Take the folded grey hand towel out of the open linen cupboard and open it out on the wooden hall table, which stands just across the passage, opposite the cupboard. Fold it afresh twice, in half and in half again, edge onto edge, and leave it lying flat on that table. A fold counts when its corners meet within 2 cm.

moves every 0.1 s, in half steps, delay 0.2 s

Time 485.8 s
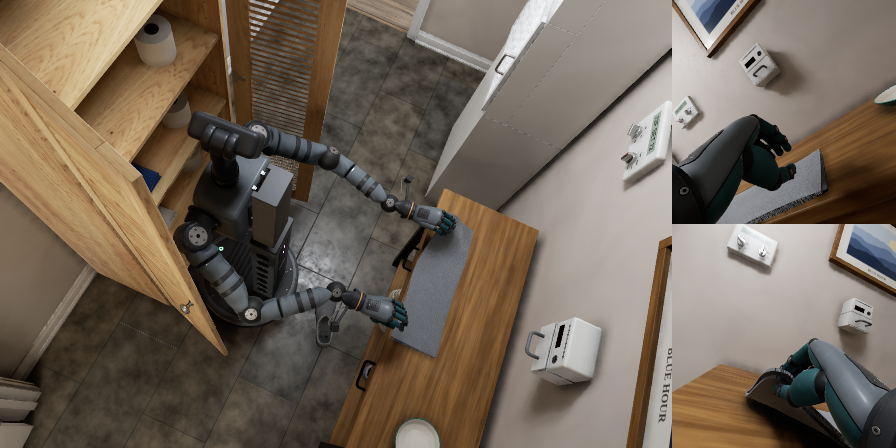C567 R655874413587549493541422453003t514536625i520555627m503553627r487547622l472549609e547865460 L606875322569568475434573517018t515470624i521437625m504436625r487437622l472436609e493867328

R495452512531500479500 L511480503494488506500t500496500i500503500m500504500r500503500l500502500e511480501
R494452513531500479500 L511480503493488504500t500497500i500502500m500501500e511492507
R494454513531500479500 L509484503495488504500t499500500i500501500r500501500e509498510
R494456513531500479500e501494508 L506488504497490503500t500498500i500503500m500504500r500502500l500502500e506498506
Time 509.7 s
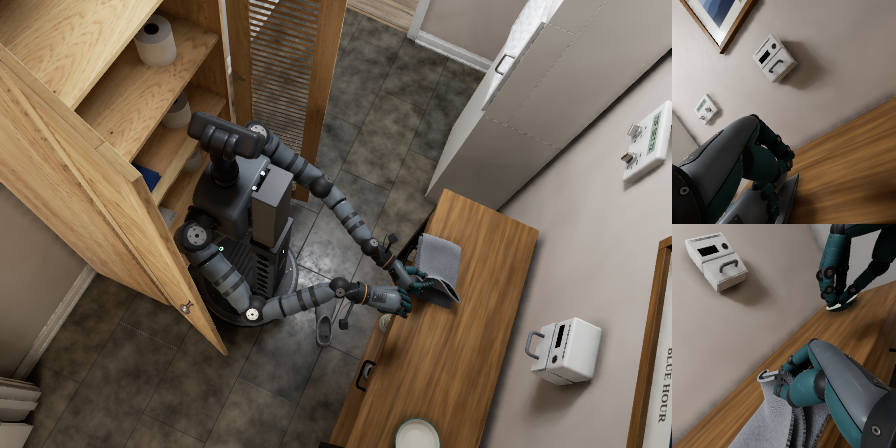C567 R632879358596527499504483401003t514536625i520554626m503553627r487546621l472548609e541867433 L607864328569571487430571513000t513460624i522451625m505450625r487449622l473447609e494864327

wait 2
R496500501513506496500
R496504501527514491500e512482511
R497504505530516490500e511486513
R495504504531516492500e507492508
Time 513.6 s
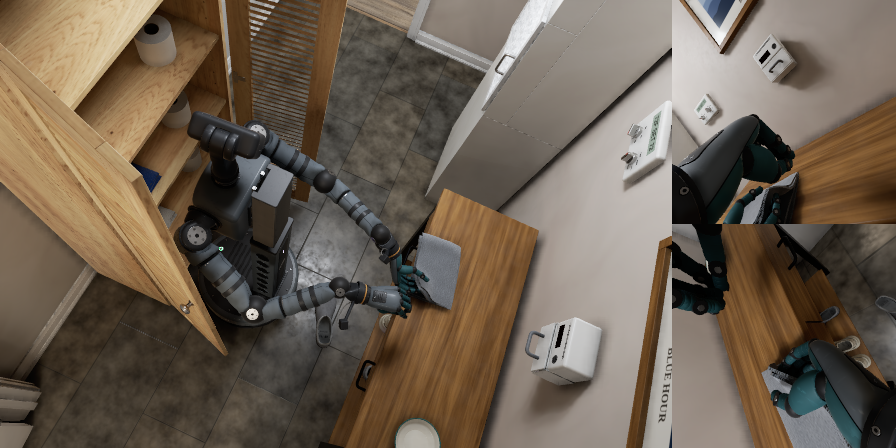C567 R628882358595509470475579444026t515526624i521568625m504567626r488567622l473570609e544864436 L607864328569571487430571513000t514460624i522451625m505450625r487449622l473447609e494864327

R460498507496500506500
R459498509496500506500l499499500 Li500498500
R456496514496502506500l500498500
R454492519492502507500
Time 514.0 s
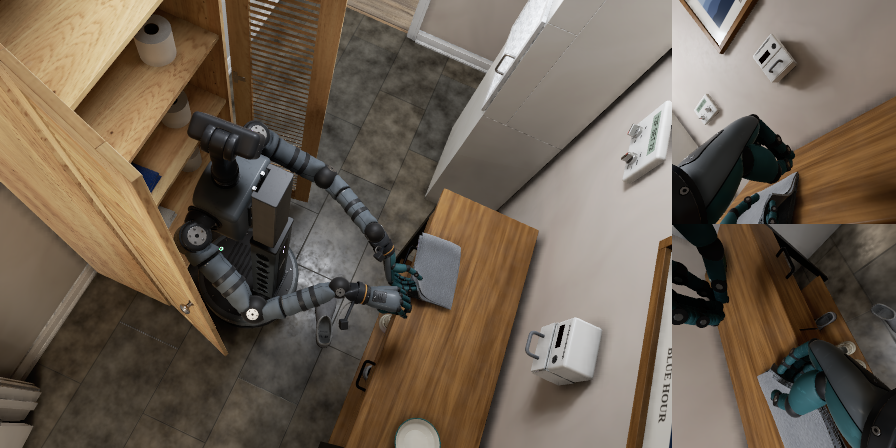C567 R619882359595512470472576442025t515526624i521567625m504567626r487567622l473571609e544868443 L607864328569571487430571513000t513460624i522451625m505450625r487449622l473447609e495864327

R458486526485502511500l500498500
R466480530482502514500
R480486521
R492494509497500503500
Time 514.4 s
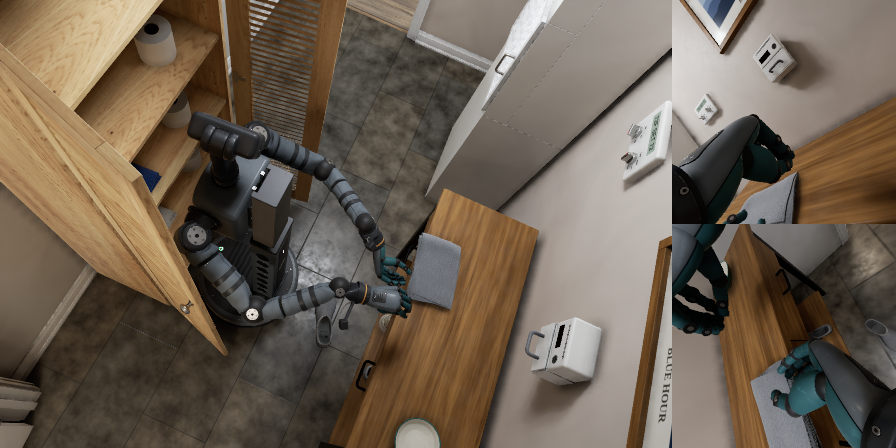C567 R612880364593517467465568435025t515526624i521567625m504567626r487567622l473569609e544872453 L607863328569571487430571513000t513460624i522451625m505450625r487449622l473447609e495864327

R498498501
hold
hold
hold
hold
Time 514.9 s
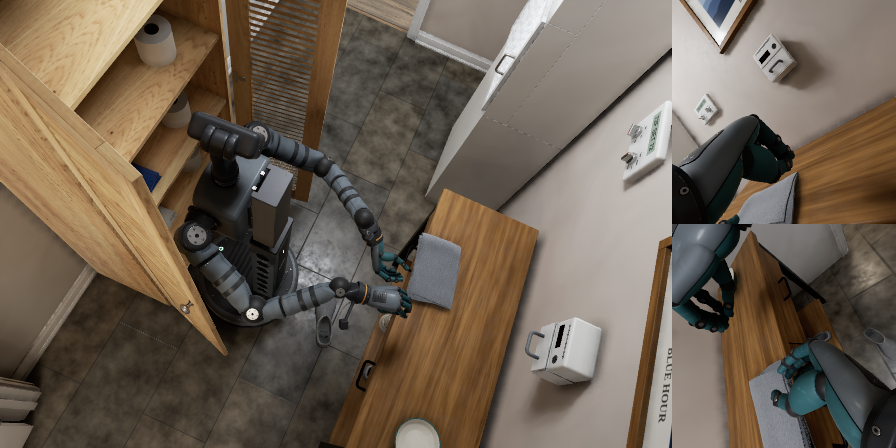C567 R611879365593518467464566434025t515526624i521567625m504567626r487567622l472569609e543872454 L607863328569571487430571513000t513460624i522451625m505450625r487449622l473447609e495864327

R499500498
hold
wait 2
R497494511485496507500t500499500i500502500m500502499r500502500l500502500
R499490521473492515500t500497500i500503500m500503499r500503500l500503500
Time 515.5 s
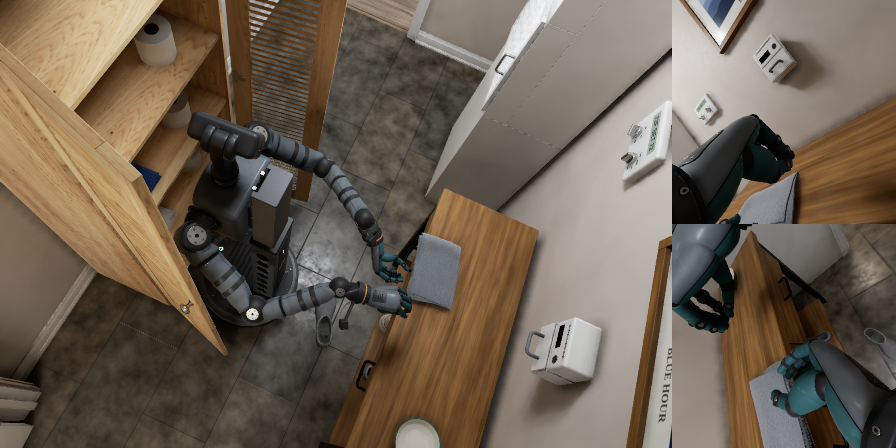C567 R611879365593518467464565433025t515526624i521567625m504567626r487567622l472569609e544872454 L607864328569571487430571513000t513460624i522451625m505450625r487449622l473447609e495864327

R498490526470490518500i500503500m500503500r500503500l500503500
R499490523470490518500t500497500i500503500m500503500r500503500l500503500e496502527
R499492523470490518500t500498500e499496530
R499492523470490518500t500497500i500503500m500503500r500503500l500503500e499496530
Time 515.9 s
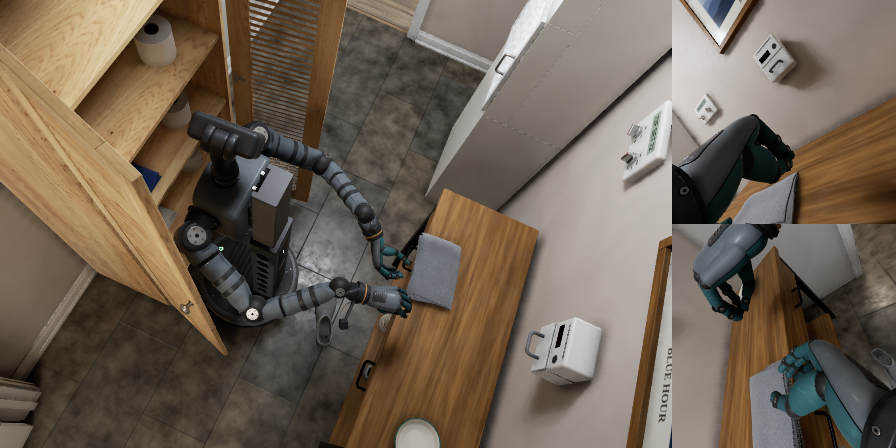C567 R611878369592523469462546420031t515524624i521570625m504570625r487570622l473572609e542875459 L607863328569571487430571513000t513460624i522451625m505450625r487449622l473447609e494864327

R499496523471490520500e498500526
R499494523470490518500t500497500i500503500m500503500r500503500l500503500e497500524
R501494523470490518500t500497500i500503500m500503500r500503500l500503500e497500522
R503494522470490518500t500497500i500503500m500503500r500503500l500503500e496498520 Li500498500
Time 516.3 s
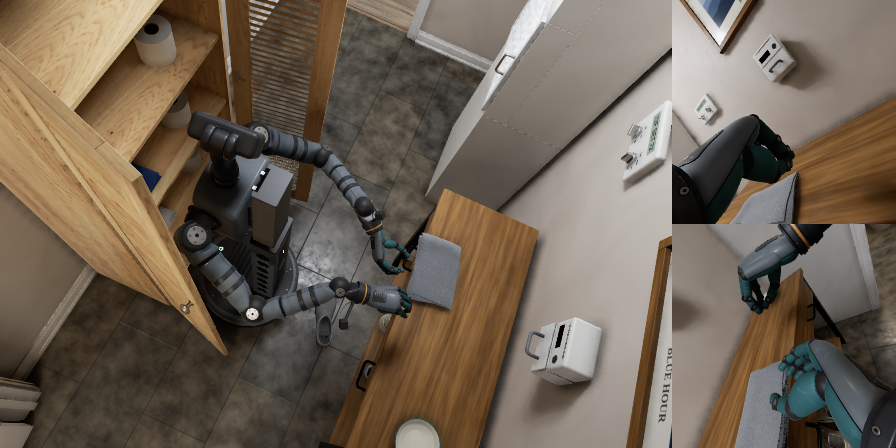C567 R611876375591530471464521409037t515521624i521573625m504573625r487573622l473575609e541875466 L607864328569571487430570513000t513460624i522451625m505450625r487449622l473447609e494864327

R503498522472488517500e495502516
R502498520472486517500t500497500i500503500m500503500r500503500l500503500e494504513
R503498522473484519500i500502500r500502500l500502500e495504510 Li501498500
R503498522475484519500t500497500i500502500m500503500r500503500l500503500e494506508
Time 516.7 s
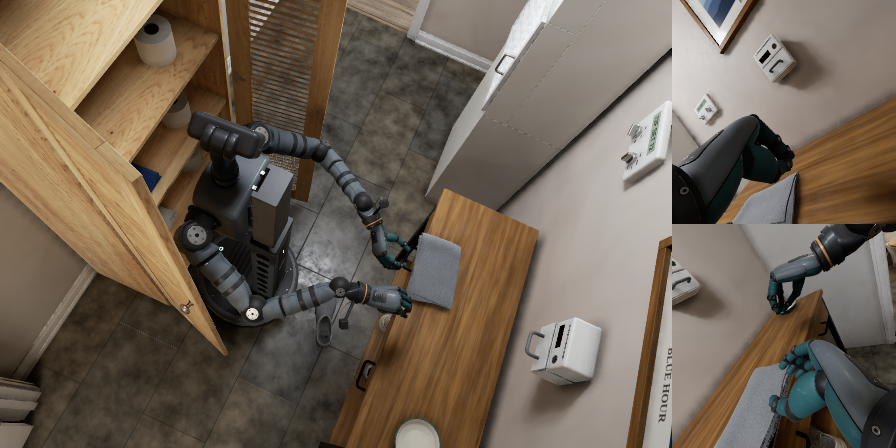C567 R613876379589536472471495404043t515518624i521576625m504576625r487577622l473579609e540875471 L607863328569571487430571513000t513460624i522451625m505450625r487449622l473447609e494864327

R505498522475482519500i500502500e494508506
R505498522474482517500t500497500i500503500m500502500r500503500l500503500e493510504
R505500522472484517500i500502500e492512502
R505500522473484519500t500497500i500502500m500502500r500502500l500502500e492512501
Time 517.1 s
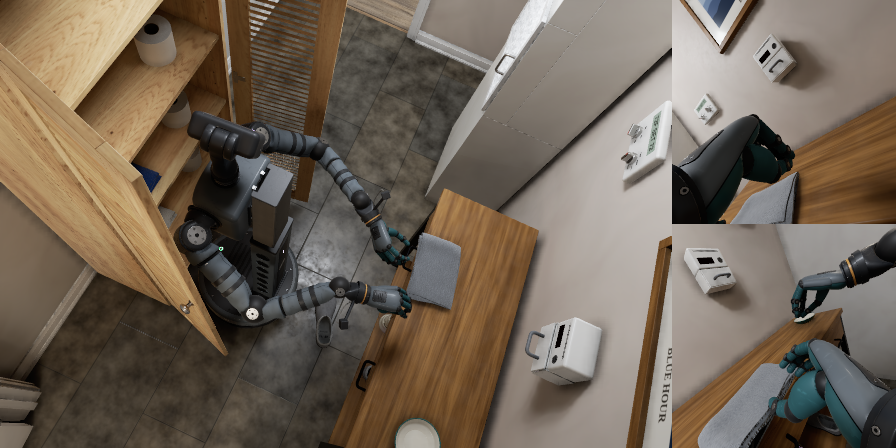C567 R614876385586545475488470405050t515515624i521579625m504579625r487580622l473582609e538877473 L607864328569571487430570513000t513460624i522451625m505450625r487449622l473447609e495864327

R505500522475484519500i500502500m500502500e491512499
R504502520475484519500t500498500i500502500m500503500r500502500l500502500e491512497
R507502521473482519500t500498500i500502500e492512494
R507500521475482519500t500498500i500502500m500502500r500503500l500502500e494512494
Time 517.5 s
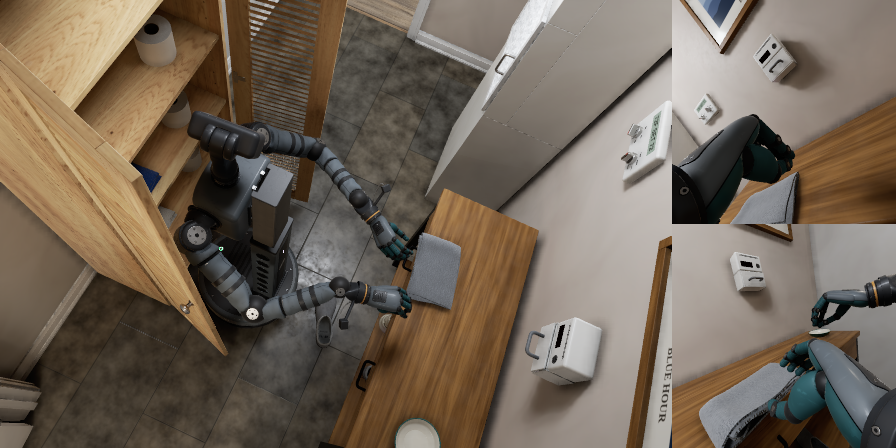C567 R616877389582551476503453412054t515512624i521581625m504581625r487582622l473584609e536880474 L607863329569571487430571513000t513460624i522451625m505450625r487449622l473447609e495864327

R506500517474482517500t501498500i500502500m500502500l500502500e492514490
R506502517476480516500t501498500i500502500r500502500e491516486 Li500498500
R506504519476478516500t500497500i500502500m500502500r500502500l500501500e493514483
R506504519476478516500i500502500m500502500l500501500e494512483
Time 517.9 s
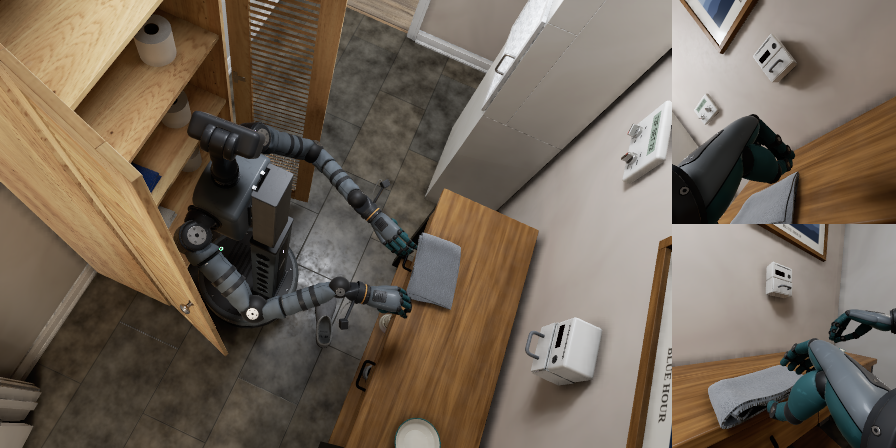C567 R618878394578559477525437426059t515510624i521584625m504584625r487584622l473587609e534883472 L607864328569571487430570513000t513460624i522451625m505450625r487449622l473447609e495864327

R506506519476478516500t500497500i500503500m500503500r500503500l500502500e497508484 Li500498500
R506508517478476516500r500502500l500502500e499504485
R506508517478476518500t500498500i500503500m500503500r500503500l500502500e501502485
R506508517476478518500e505500488
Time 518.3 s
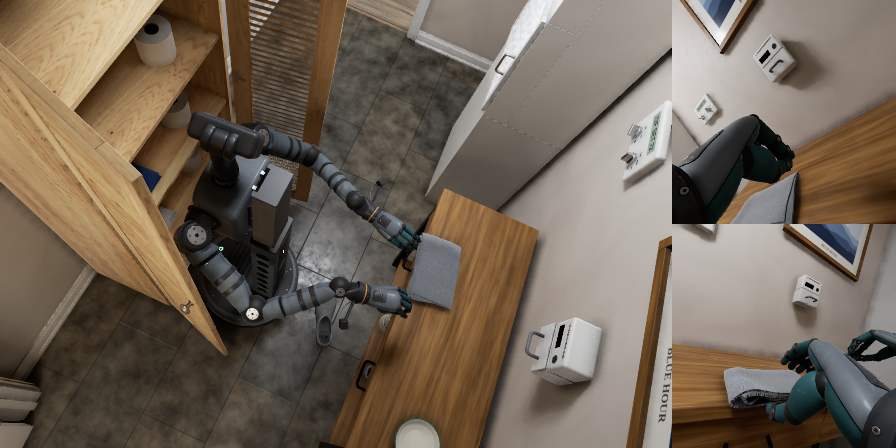C567 R619879398574564479543431442064t515507624i521586625m504586625r487587622l472589609e533885470 L607863328569571487430571513000t513460624i522451625m505450625r487449622l473447609e495864327

R506508517476478516500t500497500i500502500m500502500r500502500l500502499e508496491
R506510517476478516500e510492492
R506510517478478516500t500497500i500503500m500502500r500503500l500503499e510488492
R506510517480478515500e511488494
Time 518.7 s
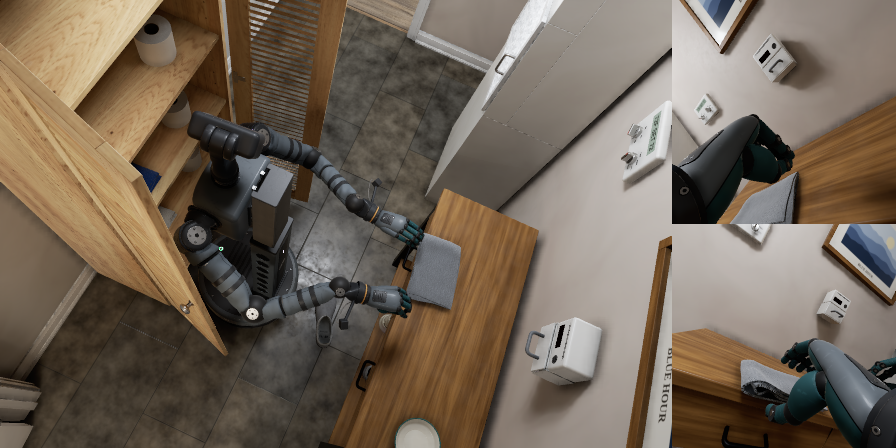C567 R621882401569570479560429464069t515505624i521589625m504589625r487589622l473589609e534884468 L607864328569571487430570513000t513460624i522451625m505450625r487449622l473447609e495864327

R501506510486486509500e509492495
hold
hold
hold
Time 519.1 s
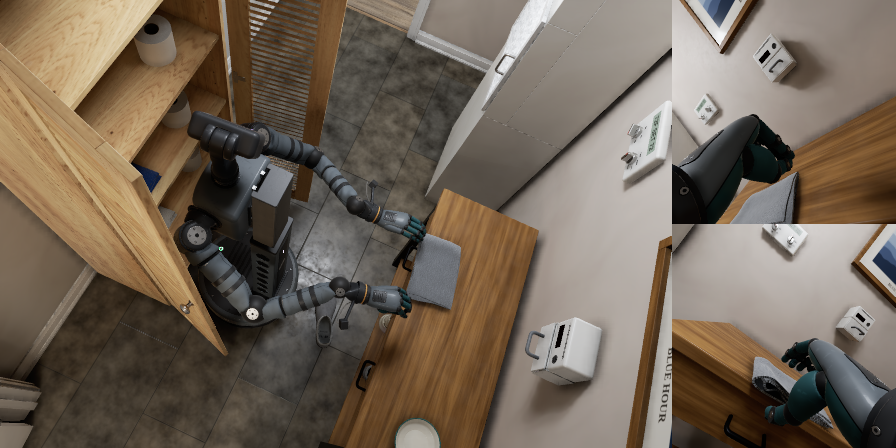C567 R622884404566572478569431478072t515503624i521591625m504590625r487592622l472593608e535883468 L607864329569571487430570513000t513460624i522451625m505450625r487449622l473447609e495864327

hold
Rt516508502i500509498m500505501
Rt545533495i502527492m500517501r500510499l499502499
Rt556559478i503537485m500540494r498525496l495511494
Rt539576459i504536480m501548485r496544483l491519489
Rt502572455i504526481m501539482r496538482l489525482
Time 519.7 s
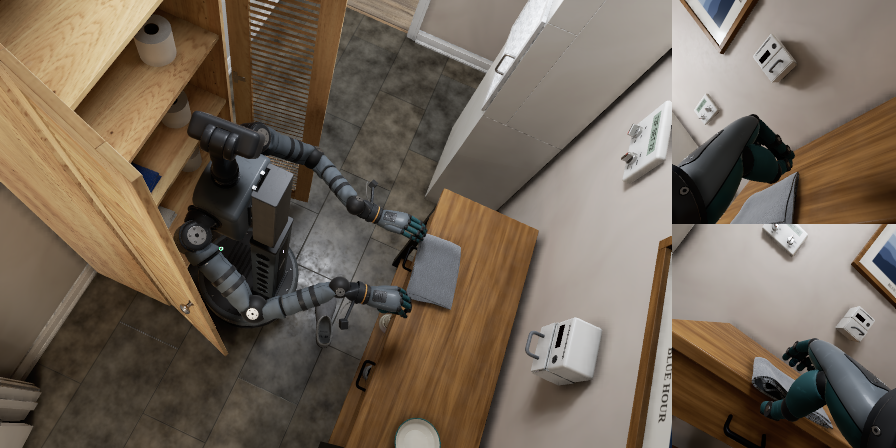C567 R622883404566572478569431478070t544519625i522608621m503601626r487597621l472593608e535883468 L607863328569571487430571513000t513460624i522451625m505450625r487449622l473447609e495864327

Rt485547468i502515487m501521486r498522486l492521483
Ri501509491m500510491r499510491
Rt492508495m500508492r499507493
R498502494501500502500t495504498l499502497
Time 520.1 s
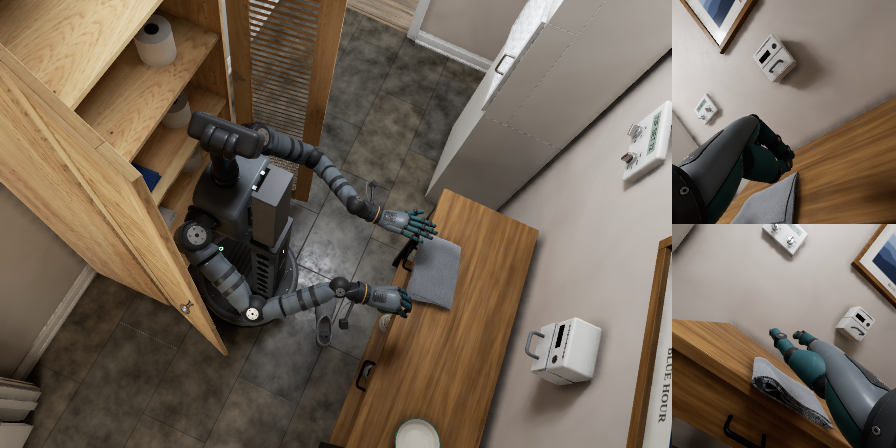C567 R622883404566572478569431478030t563599577i526640600m504647608r483638604l462618592e535883468 L607863328569571487430571513000t513460624i522451625m505450625r487449622l473447609e495864327

R495518470505502515500t497502500m500503497l499502497e520480479
R490536442509502529500e536462461
R483542430511500532500e534460443
R478542427511500532500t501500500 Li501498500
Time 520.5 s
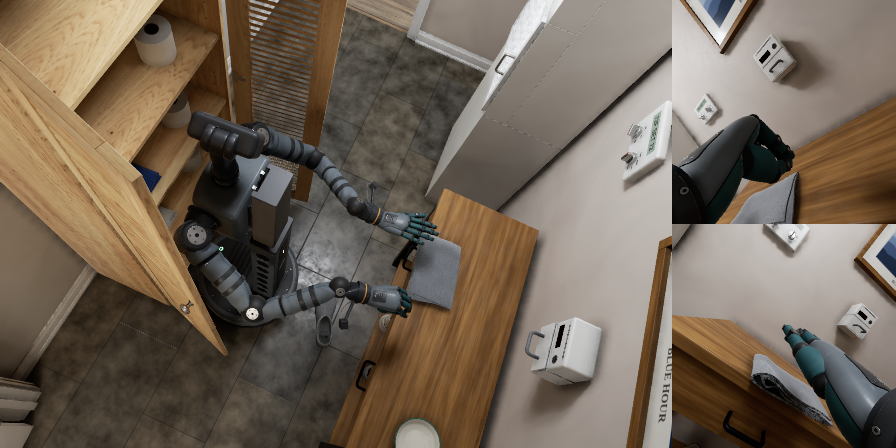C567 R621887399560578480574437475030t556604574i526643597m504654602r482645598l461620589e539879463 L607863329569571487430571513000t513460624i522451625m505450625r487449622l473447609e495864327

R478542432510500530500t501500500
R482542439509502527500
R489538459506502519500
R493534479502500512500t499500500
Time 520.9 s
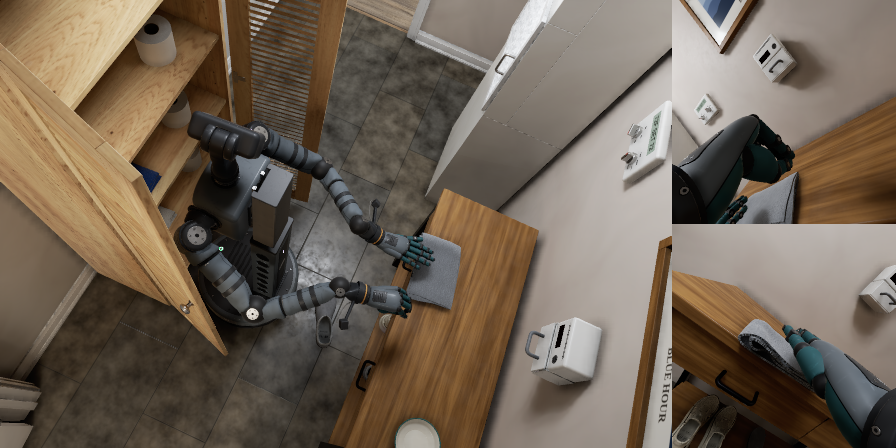C567 R616897384539591487586459471030t557603574i526643597m504653602r482645598l461620588e542874448 L607863328569571487430571513000t513460624i522451625m505450625r487449622l473447609e495864327

R497526490
R499518496
R498512501
R498508501
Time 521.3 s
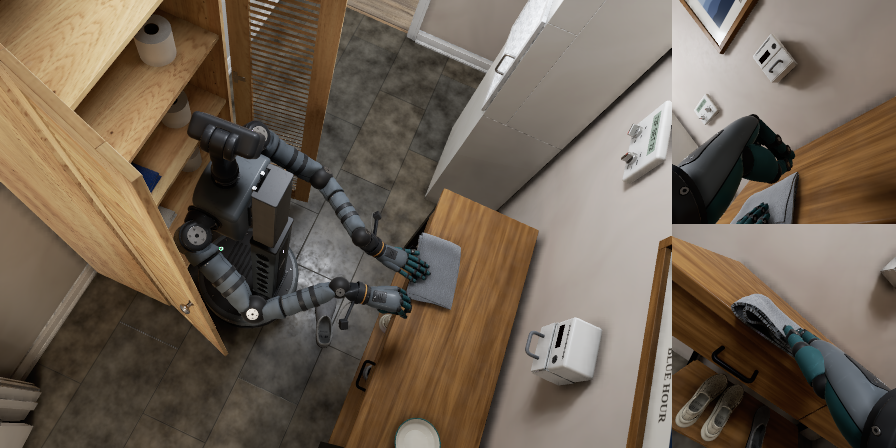C567 R615904379532594489589466470030t556604574i526643597m504653602r482645598l461620588e541874443 L607864328569571487430571513000t513460624i522451625m505450625r487449622l473447609e494864327

R499506503 Li500498500
hold
Rl499503496
Ri500499501 Li500498500
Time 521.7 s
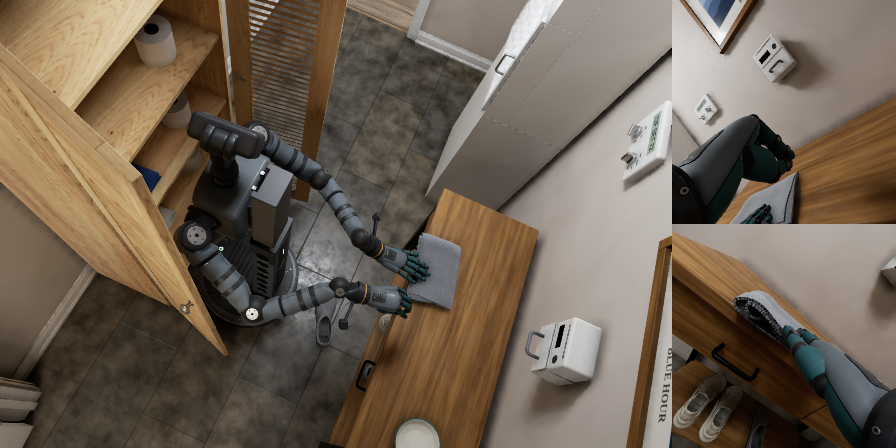C567 R615905379533594488589465470031t556604574i526644596m505654601r482645597l461621588e541874443 L607864328569571487430571513000t513460624i522451625m505450625r487449622l473447609e494864327

Rm500499501l499503495
R503502501
R508502499503502501500
R512502498503504501500i501499502
R515502499501504502500m499498502r501499501
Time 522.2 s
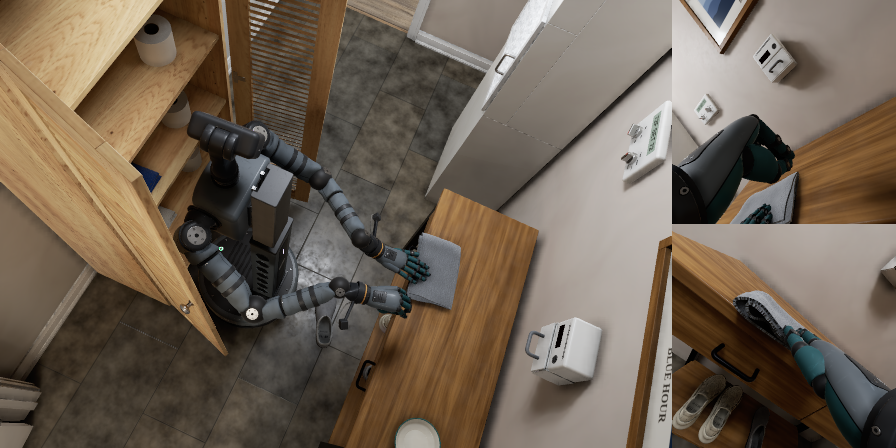C567 R616906378533594488589465469030t556604574i526644596m505654601r482645597l460622586e541874443 L607863328569571487430571513000t513460624i522451625m505450625r487449622l473447609e495864327

R516500499501504502500l500502498
R518500498501504502500l500501498
R516502497501504502500i500500499r500499501l500501498
R514502498501504502500l500501499
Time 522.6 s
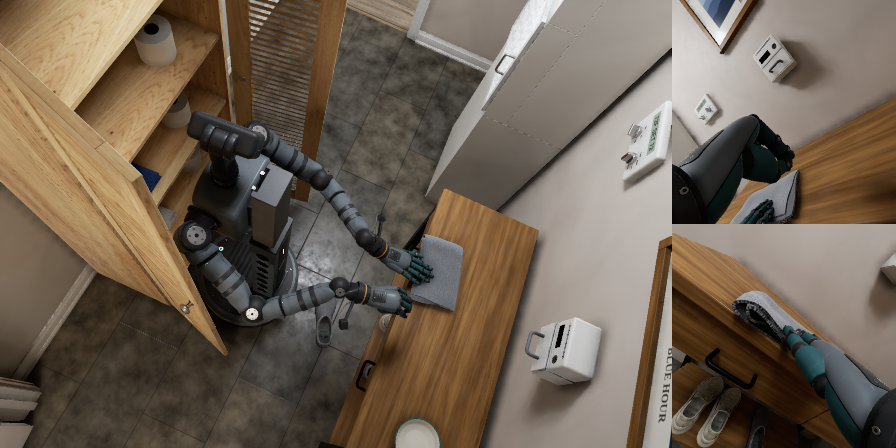C567 R621906378533594487587465466030t556604574i527643597m505653602r483645597l460623585e542871441 L607863328569571487430571513000t513460624i522451625m505450625r487449622l473447609e495864327

R513502500501504502500i500499500l500499500
R508502499501504502500l500499501
hold
hold
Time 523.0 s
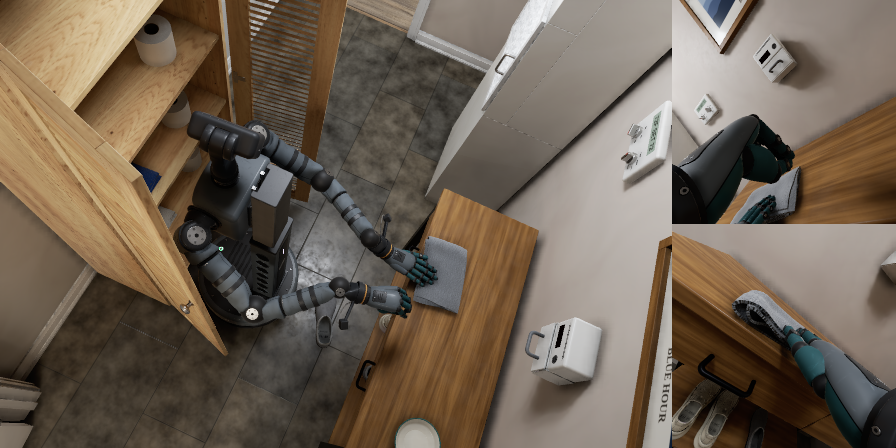C567 R623906377532594486586465464030t556604574i527643596m505653602r482645597l460622585e542870440 L607863328569571487430571513000t513460624i522451625m505450625r487449622l473447609e495864327

Rm499499502
Rr501499502
hold
R499498503
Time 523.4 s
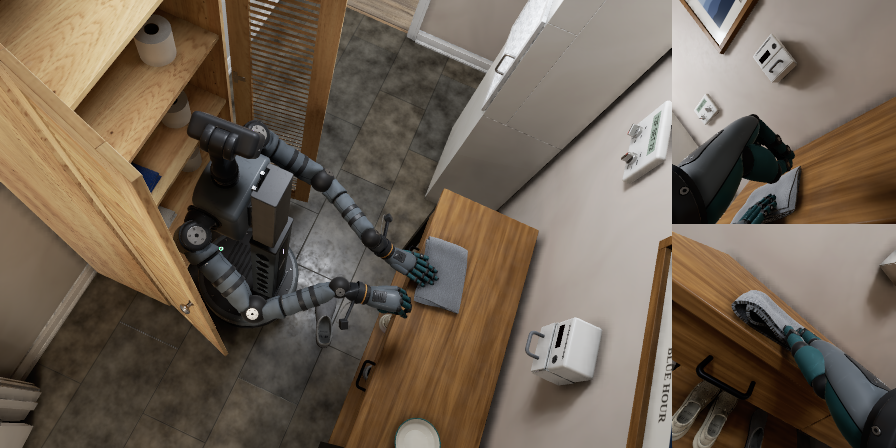C567 R623906377532594486586465464030t556604574i527643596m504654602r482645597l460623585e542870440 L607863328569571487430571513000t513460624i522451625m505450625r487449622l473447609e495864327

R499492503i500500501
R497480503
R497468505500500500500r500499500
R495458512498498492500m500499500r500500499
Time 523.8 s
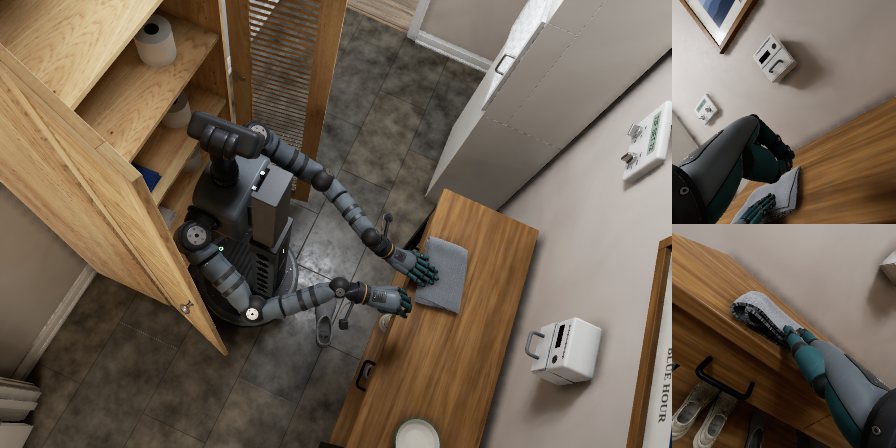C567 R623904377532594486586465464030t556604574i527643597m504653603r483644599l460623585e543869440 L607864328569571487430570513000t513460624i522451625m505450625r487449622l473447609e495864327

R490452522496496487500m500501499
R485456537493496483500i500500499
R479462551491496478500 Li500498500
R474474563491496473500m501500499e481540571
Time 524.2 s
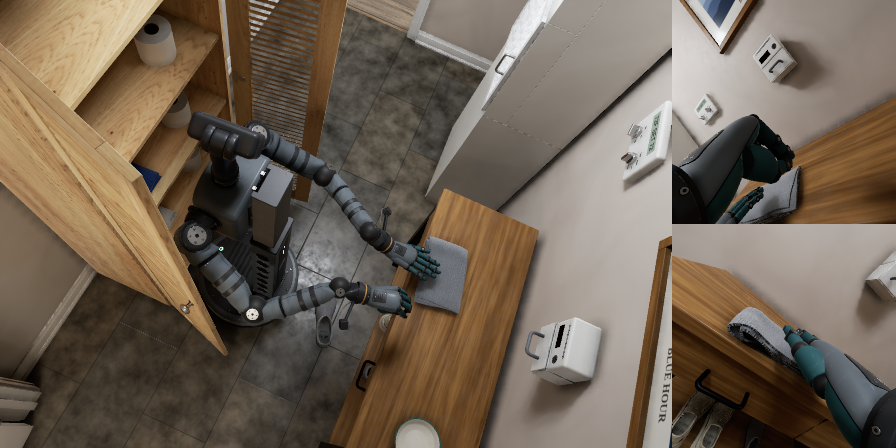C567 R622894381540590484584456467030t556604574i527643597m504654602r483644598l460623585e544871448 L607863328569571487430571513000t513460624i522451625m505450625r487449622l473447609e494864327

R472482568491496471500m501502498
R479490551493496479500m500501499 Li501498500
R490496522497498490500m500499500
Rm500499501
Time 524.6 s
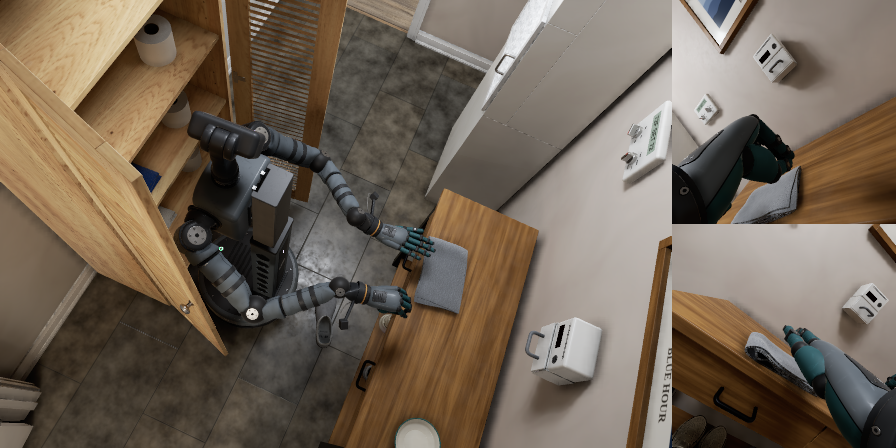C567 R618889394557579479575439473031t556604574i527643596m505655600r483644598l460623585e539879464 L607863329569571487430571513000t513460624i522451625m505450625r487449622l473447609e494864327

hold
hold
Rm500499501 E504499
E517498
E537497
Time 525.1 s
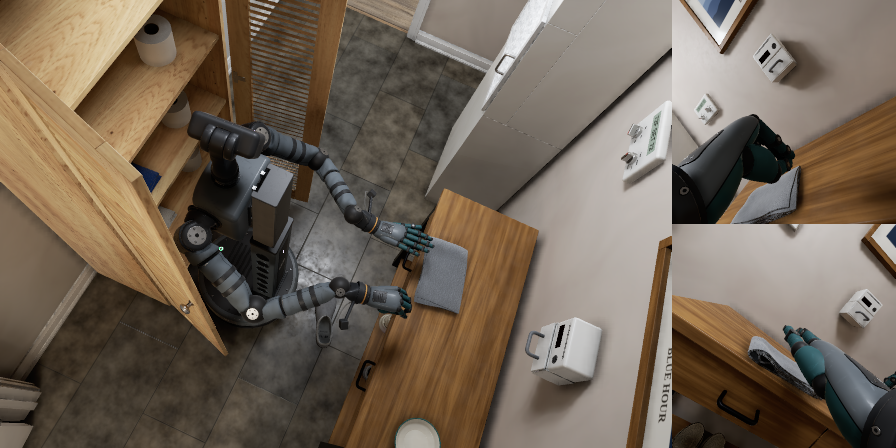C567 R618889395558579479574439473030t556604574i527643596m504654601r483644598l460623585e539879464 L607864328569571487430571513000t513460624i522451625m505450625r487449622l473447609e494864327

E559496
E581494
E602492
E622491
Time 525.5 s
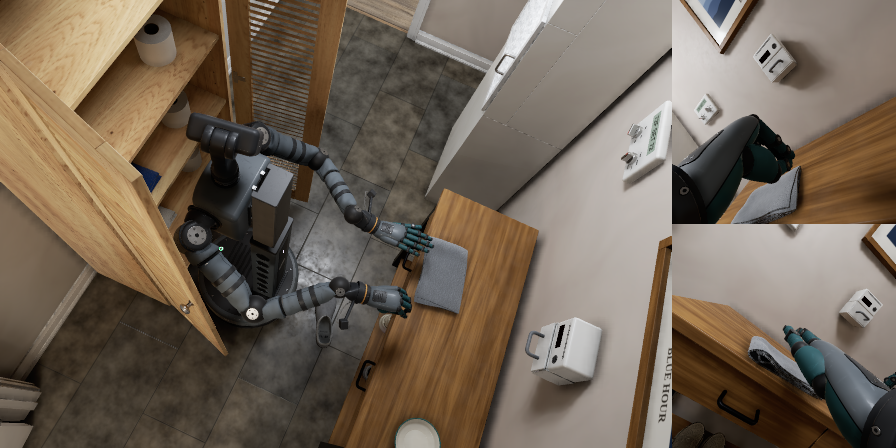C567 R618889395558579479574439473030t556604574i527643596m504653602r483644598l460623585e539879464 L607863328569571487430571513000t513460624i522451625m505450625r487449622l473447609e494864327

E640489
Li500498500 E655488
E666487
E675487
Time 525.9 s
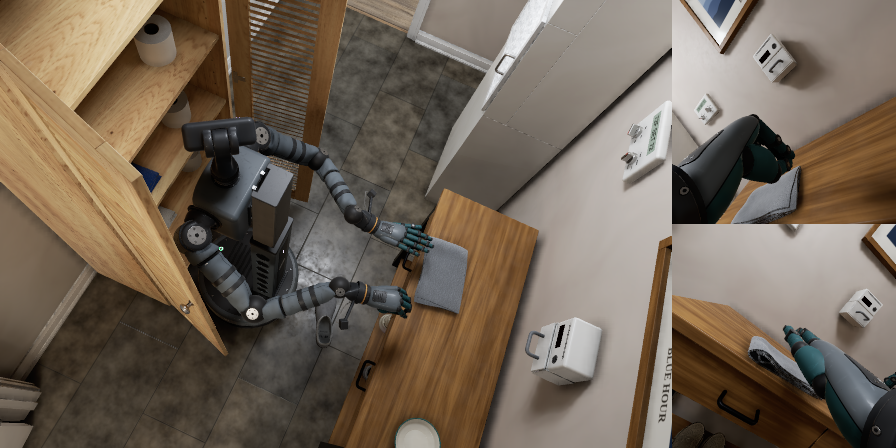C567 R618889395558579479574439473030t556604574i527643596m504653602r483644598l460623585e539879464 L607864328569571487430571513000t513460624i522451625m505450625r487449622l473447609e494864327

Li500498500 E680487
E682487
E681486
E676486
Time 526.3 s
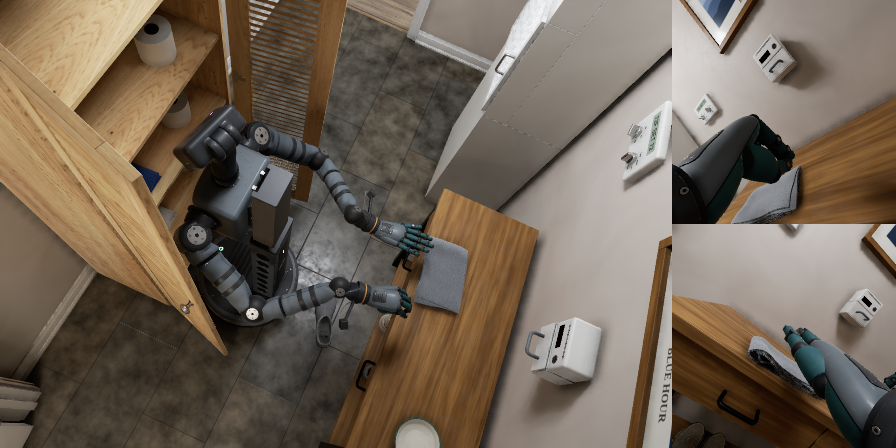C567 R618889395558579479574439473030t556604574i527643596m504653602r483644598l460623585e539879464 L607864328569571487430571513000t513460624i522451625m505450625r487449622l473447609e494864327

E668487
E657488
E643489
E627491
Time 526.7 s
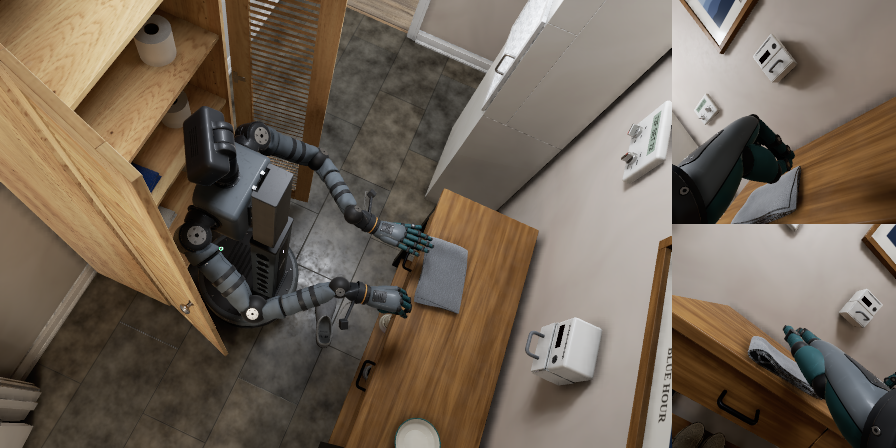C567 R618889395558579479574439473030t556604574i527643596m504653602r483644598l460623585e539879464 L607864328569571487430571513000t513460624i522451625m505450625r487449622l473447609e494864327

E608492
E587494
E564495
E540497
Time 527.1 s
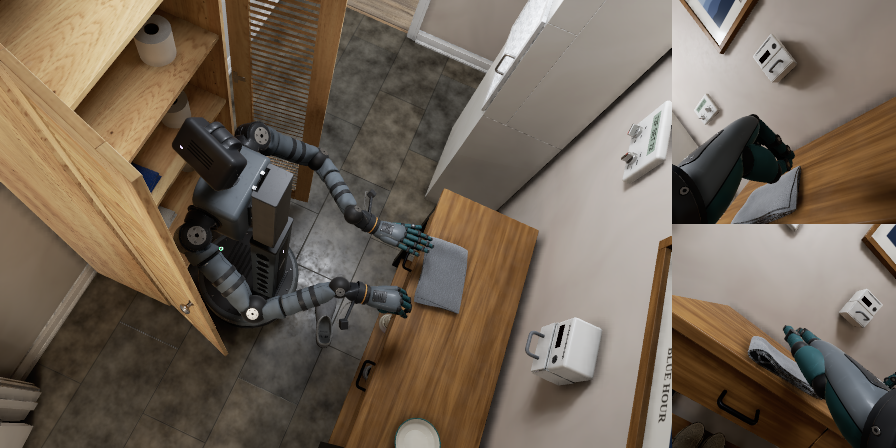C567 R618889395558579479574439473030t556604574i527643596m504653602r483644598l460623585e539879464 L607864328569571487430571513000t513460624i522451625m505450625r487449622l473447609e494864327

hold
hold
hold
hold
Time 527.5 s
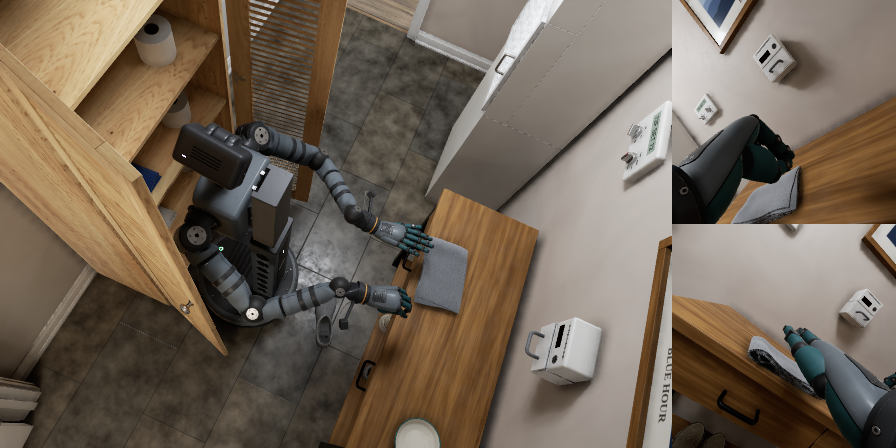C567 R618889395558579479574439473030t556604574i527643596m504653602r483644598l460623585e539879464 L607864328569571487430571513000t513460624i522451625m505450625r487449622l473447609e494864327

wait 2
R495496504499500498500
R487482520496498493500
R479468535496498487500e499492543
R473462540494498483500e496488551
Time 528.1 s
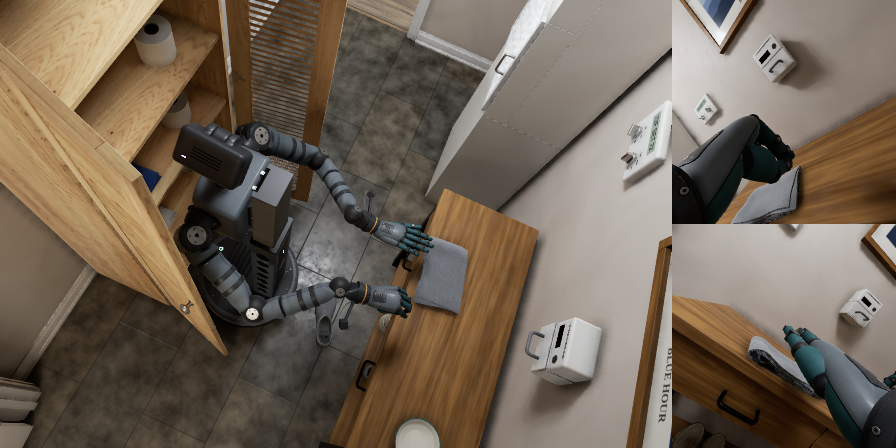C567 R617889395559578479574438474030t556604574i527643596m504653602r483644598l460623585e538879466 L607864328569571487430570513000t513460624i522451625m505450625r487449622l473447609e494864327

R474462542494498483500e490494547
R473462540494498483500e492488546
R476464536495498485500e493484544 Li501498500
R485478523497500490500e496490524
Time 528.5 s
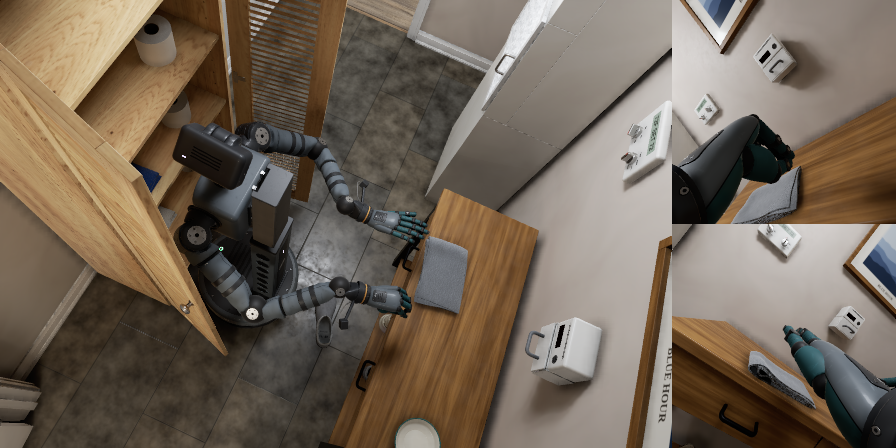C567 R612880404568569476565428478030t556604574i527643596m504653602r483644598l460623585e536877478 L607863328569571487430571513000t513460624i522451625m505450625r487449622l473447609e495864327

hold
hold
hold
hold
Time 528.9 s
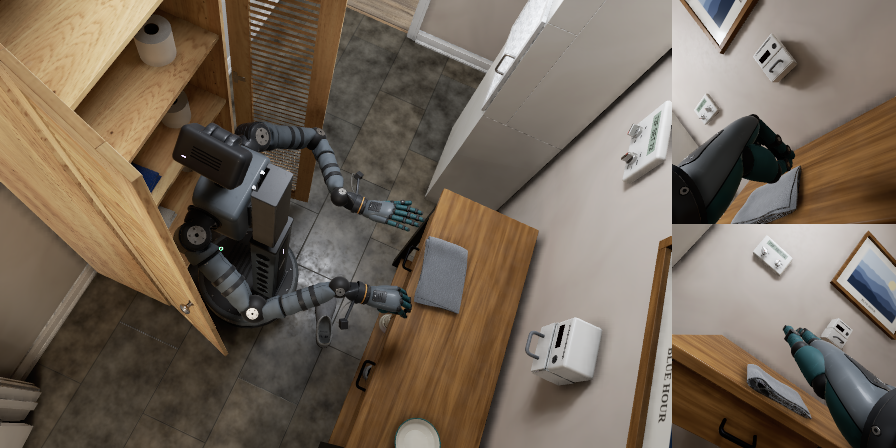C567 R610876408573564475561423479030t556604574i527643596m504653602r483644598l460623585e536876482 L607864328569571487430570513000t513460624i522451625m505450625r487449622l473447609e495864327

L496506502499502503500
L493528504496506511500
L487554504491510522500
L478576504487514533500i500498500
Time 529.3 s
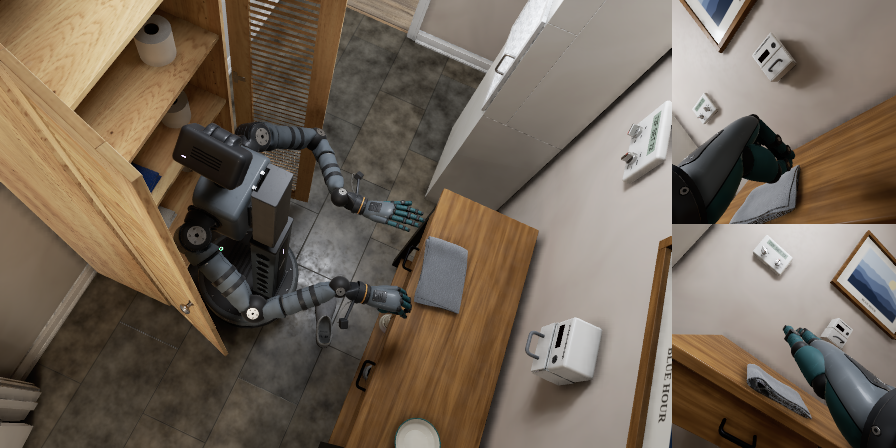C567 R610876408573564475561423479030t556604574i527643596m504653602r483644598l460623585e536876482 L606866329566573485428568514000t513460624i522451625m505450625r487449622l473447609e495864328

L467590505483520542500
L453598505479522548500
L442592504475524550500i500498500
L431580500473526549500
